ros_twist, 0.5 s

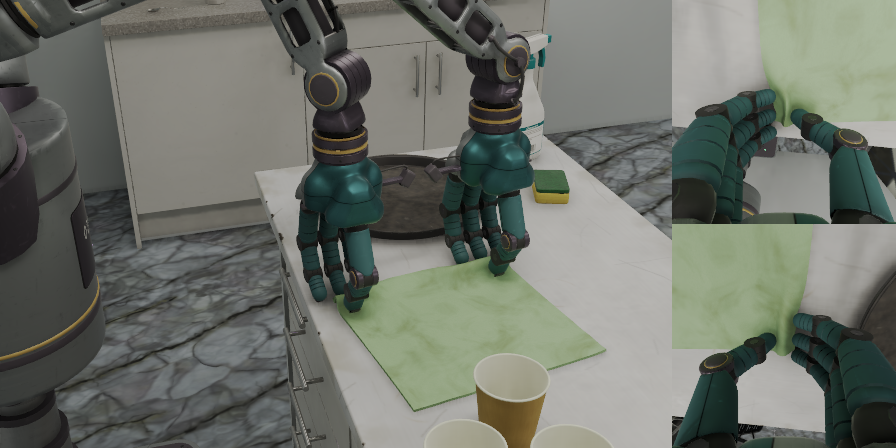R 839 -161 29, 1 -3 -100, -15 99 -3, 27, tips 0 -28 231, 37 27 235, 0 27 235, -37 26 235. L 575 -198 29, 1 -3 -100, 15 -99 3, 24, tips 0 26 231, 37 -26 234, 0 -26 234, -37 -26 234. Camera 294 -1330 783, 20 85 -48, 97 -24 -3

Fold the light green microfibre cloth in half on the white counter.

right_twist: {linear: {x: 0.003, y: -0.016, z: 0.001}, angular: {x: 0.00, y: 0.00, z: 0.00}}
right_gripper: {position: 0.009}
right_thumb: {thumb_x: 0.000, thumb_y: 0.016, thumb_z: 0.000}
right_index: {index_x: 0.000, index_y: -0.013, index_z: 0.000}
right_middle: {middle_x: 0.000, middle_y: -0.013, middle_z: 0.000}
right_ring: {ring_x: 0.000, ring_y: -0.016, ring_z: 0.000}
left_twist: {linear: {x: 0.001, y: -0.017, z: -0.001}, angular: {x: 0.00, y: 0.00, z: 0.00}}
left_gripper: {position: 0.012}
left_thumb: {thumb_x: 0.000, thumb_y: -0.009, thumb_z: 0.000}
left_index: {index_x: 0.000, index_y: 0.012, index_z: 0.000}
left_middle: {middle_x: 0.000, middle_y: 0.012, middle_z: 0.000}
left_ring: {ring_x: 0.000, ring_y: 0.012, ring_z: 0.000}
